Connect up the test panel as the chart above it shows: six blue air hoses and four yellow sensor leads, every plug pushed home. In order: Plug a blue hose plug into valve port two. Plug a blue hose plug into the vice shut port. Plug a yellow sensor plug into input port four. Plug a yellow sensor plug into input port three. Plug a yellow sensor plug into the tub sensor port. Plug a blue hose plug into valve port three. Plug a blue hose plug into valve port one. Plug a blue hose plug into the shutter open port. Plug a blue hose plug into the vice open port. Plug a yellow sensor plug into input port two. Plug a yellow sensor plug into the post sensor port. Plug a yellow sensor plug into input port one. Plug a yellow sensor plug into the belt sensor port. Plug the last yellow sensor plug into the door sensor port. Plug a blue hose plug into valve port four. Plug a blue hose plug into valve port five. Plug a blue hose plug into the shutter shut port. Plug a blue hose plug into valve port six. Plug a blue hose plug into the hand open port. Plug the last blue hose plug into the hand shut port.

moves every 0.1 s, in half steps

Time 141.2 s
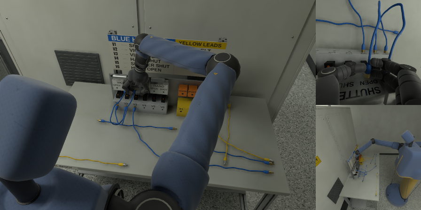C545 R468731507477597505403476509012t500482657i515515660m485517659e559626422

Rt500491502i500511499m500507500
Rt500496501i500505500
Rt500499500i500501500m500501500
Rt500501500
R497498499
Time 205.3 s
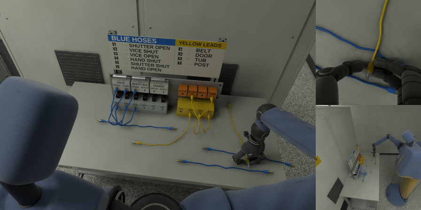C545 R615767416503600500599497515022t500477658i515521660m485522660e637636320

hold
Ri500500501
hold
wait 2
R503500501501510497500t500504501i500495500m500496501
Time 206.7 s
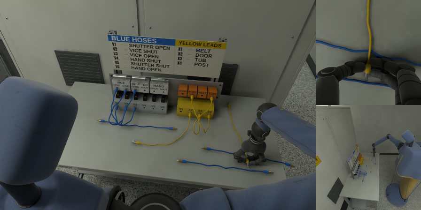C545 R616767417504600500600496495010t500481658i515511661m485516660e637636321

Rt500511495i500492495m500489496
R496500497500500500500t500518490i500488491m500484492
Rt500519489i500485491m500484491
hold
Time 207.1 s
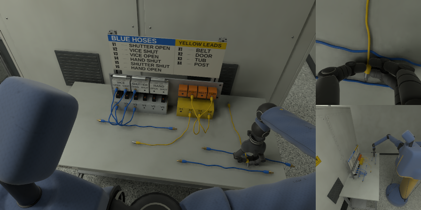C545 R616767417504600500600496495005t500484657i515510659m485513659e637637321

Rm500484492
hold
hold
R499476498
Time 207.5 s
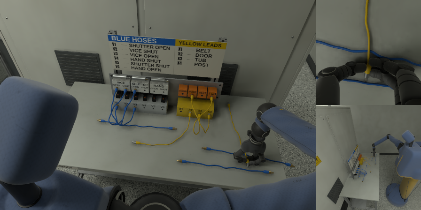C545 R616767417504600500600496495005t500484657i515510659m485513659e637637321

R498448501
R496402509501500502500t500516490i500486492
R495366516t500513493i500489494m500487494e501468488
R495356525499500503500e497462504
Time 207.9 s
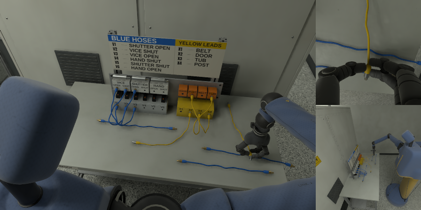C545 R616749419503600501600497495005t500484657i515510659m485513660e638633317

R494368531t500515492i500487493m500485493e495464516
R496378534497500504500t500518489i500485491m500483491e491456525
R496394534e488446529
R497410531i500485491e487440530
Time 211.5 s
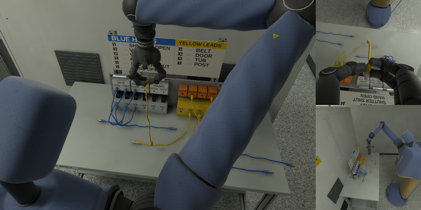C545 R489659443501600500401501515004t500485658i515510660m485513660e575555377

R436512496501578502500e478520539
R460528497501572502500e492530536
R491560505501566502500e512548535
R521588518501558502500e529564532
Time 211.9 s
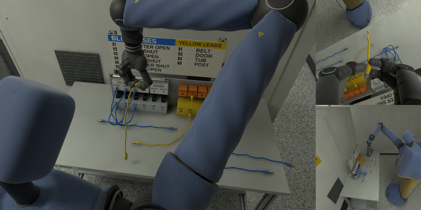C545 R480665443501600500423501564004t500485658i515510660m485513660e571560385

R560614536499542503500e546582530
R591624555498526501500e552586524
R611634570495500496500e539582526
R613636578495470491500e513572536
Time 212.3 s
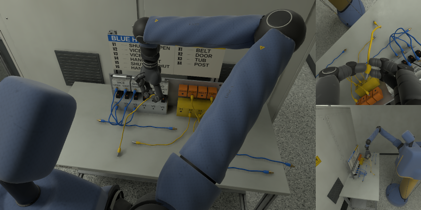C545 R498692454501600497437503578004t500485658i515510660m485513660e579576391

R602640575493446488500e487562548
R591644567493430483500e466560559
R581654561496422480500e453560564
R575664555497420477500e449570566
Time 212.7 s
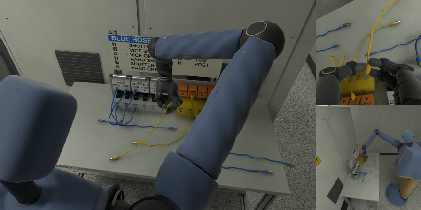C545 R518723469513599494410515542004t500485658i515510660m485513660e573589403

R558658537498434480500e459576559
R535638515502456487500e477574542
R531604499503476494500e509576520
R539568492e546584498
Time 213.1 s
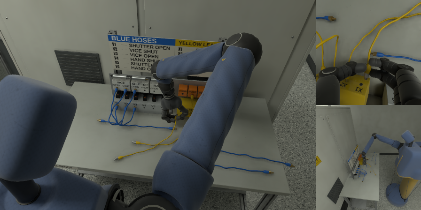C545 R528753474524597498403524509004t500485658i515510660m485513660e568604412

R536532494504496498500e551566488
R519512494
hold
hold
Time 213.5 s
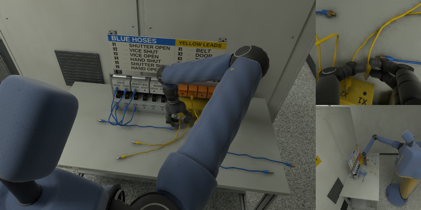C545 R533758473524597500403524508004t500485658i515510660m485513660e574612410

hold
hold
hold
R502498499
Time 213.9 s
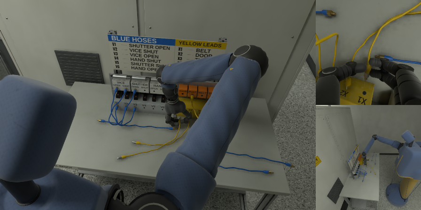C545 R533757474525597500403525508004t500485658i515510660m485513660e574612410

hold
hold
R496496502
R499496512500496500500
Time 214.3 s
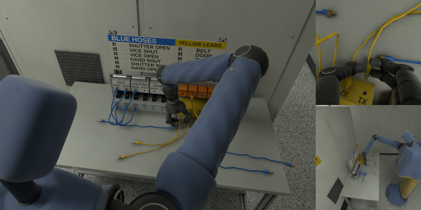C545 R533758474525597500403525508004t500485658i515510660m485513660e574612410

R502494524498494501500
R503494530498494501500
R501494531500494500500e495520507
R501496531500492500500e503534505
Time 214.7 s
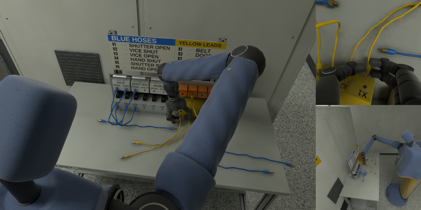C545 R534757480524597500403524503004t500485658i515510660m485513660e573613412

R502496529500492500500e499532507
R502496520
R499494512
R499496507
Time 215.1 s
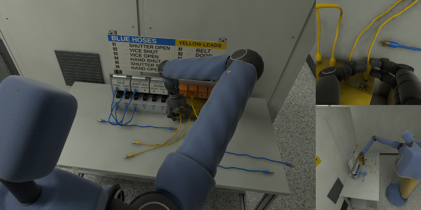C545 R535757485524597501403524500004t500485658i515510660m485513660e573617412

R499496507
R500496509
R499496507
R498496505
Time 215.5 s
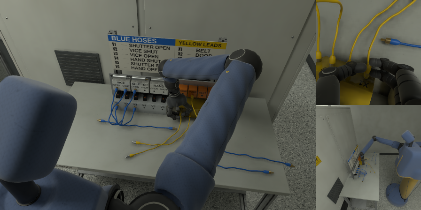C545 R535757487524597501403524500004t500485658i515510660m485513661e572617413

hold
hold
hold
hold
R498496505
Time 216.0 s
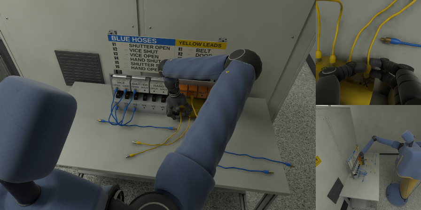C545 R535757487524597501403524500004t500485658i515510660m485513661e572617413

R499496512
R500496516
R502496520
R501498518
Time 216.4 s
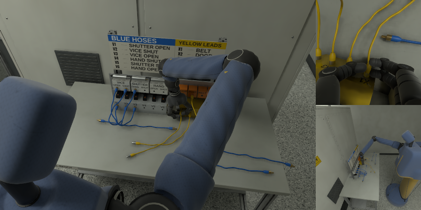C545 R535757489524597500403524500004t500485658i515510660m485513661e571618414

hold
R500496513
hold
hold
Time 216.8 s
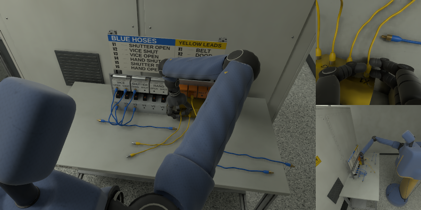C545 R535757489524597501403524500004t500485658i515510660m485513661e571618414

hold
hold
R499496507
R498496501
R496496497
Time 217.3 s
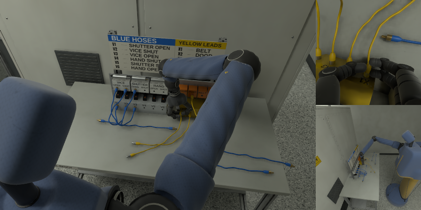C545 R535757489524597501403524500004t500485658i515510660m485513661e571618414

R497496495
R497496495
hold
hold
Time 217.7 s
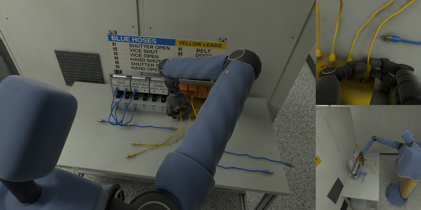C545 R535757489524597501403524500004t500485658i515510660m485513661e572618413

hold
R497496495
hold
R498496496
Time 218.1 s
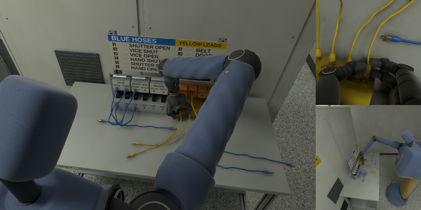C545 R535757489524597501403524500004t500485658i515510660m485513661e572618413

hold
hold
R498496496
hold
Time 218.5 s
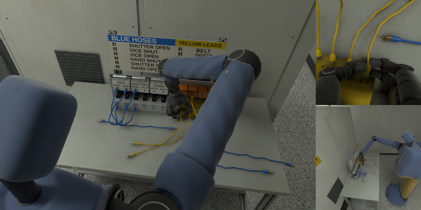C545 R535757489524597501403524500004t500485658i515510660m485513661e571618413

Rt500516490i500487492m500485491
R497498495t500506496i500498496m500495496
Rt500496500i500508499m500505499
Rt500492502i500511500m500508500
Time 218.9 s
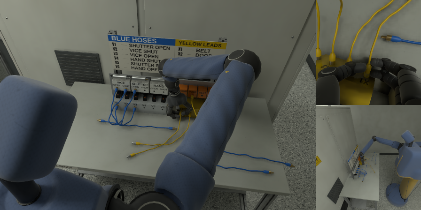C545 R535757488524597501403524500010t500483658i515515660m485515660e572618413

Rt500492502i500510499m500509500
Rt500493501i500507500
Rt500498500i500502500m500502500
Rt500500499
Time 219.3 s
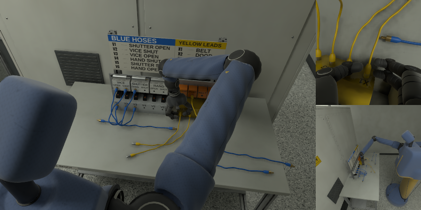C545 R535757488524597501403524500024t500476659i515522660m485522660e572618413

hold
Rt500501500
hold
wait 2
R498496496
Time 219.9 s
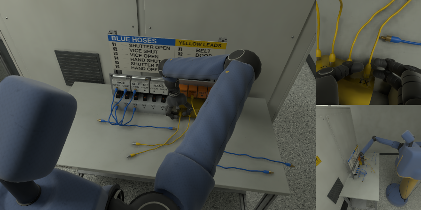C545 R535757488524597501403524500023t500477659i515522660m485522660e572618413

R498490496
R498478496
R494458494499500503500
R487440489499500507500
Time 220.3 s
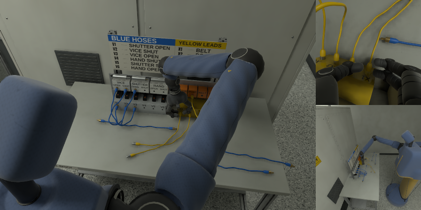C545 R535752487523597501403523500023t500477659i515522660m485522660e573615412

R477428483500498516500
R465426473498498526500e551472459
R454436466496494527500
R448454458498486522500
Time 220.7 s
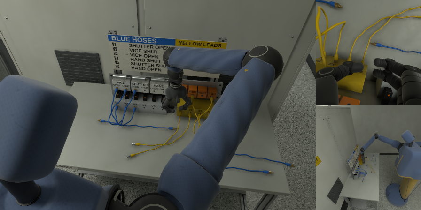C545 R527738481507600500400507496022t500477659i515522660m485522660e582609404

R438476449497472515500
R430494438497456511500
R421508429497438506500e497492499
R421516425499426503500e484490509
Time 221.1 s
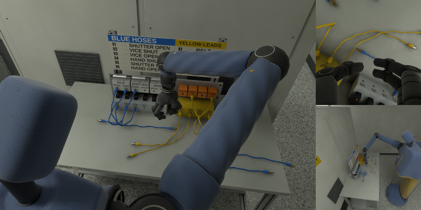C545 R512738468500600500408500460022t500477659i515522660m485522660e585607401

R418518424498418501500e476490515
R421518425498418501500e474494519
R421520425498418501500e468496522
R421520425500416500500e463494524
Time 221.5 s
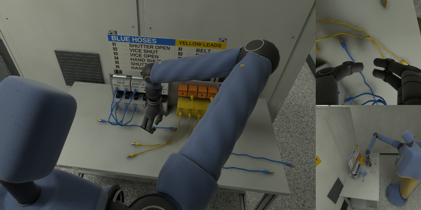C545 R495743453500600500448500415022t500477659i515522660m485522660e578604405

R422520424500418500500e460498526
R420518423498418501500e454498529
R421520422498418501500e453502530
R421518425498418501500e445502532
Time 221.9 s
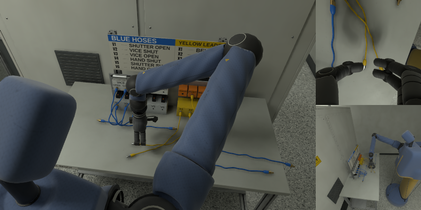C545 R479747437500600500507500400022t500477659i515522660m485522660e568602412

R423518426498426501500e440502532
R429516432500440500500
R443512445501462502500
R458508461499480503500
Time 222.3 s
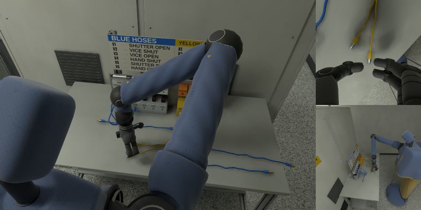C545 R465751424500600500544500410022t500477659i515522660m485522660e554603419

R477504478
hold
hold
hold
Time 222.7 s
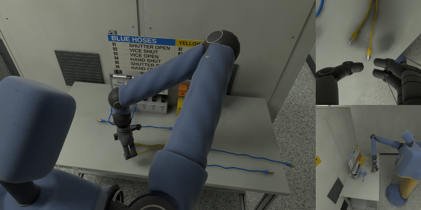C545 R464752422500600500545500411022t500477659i515522660m485522660e553604420

R498498496
R499502498
R508514502500502500500
R518526508501506497500
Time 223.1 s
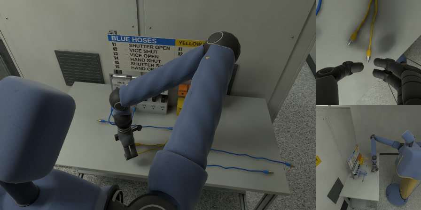C545 R465754423500600500544500410022t500477659i515522660m485522660e553605420

R525536512501508497500
R525542512500508500500e516532500
R518544508500506500500e513534502
R509540504502504499500e507536505
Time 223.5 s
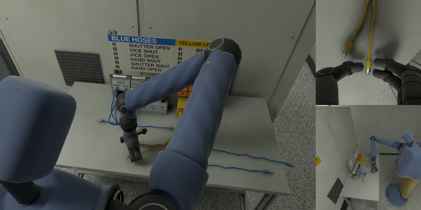C545 R470763425500600499539499408022t500477659i515522660m485522660e556611420

R502530499e509542504
R499520498e514540501
hold
R498502496
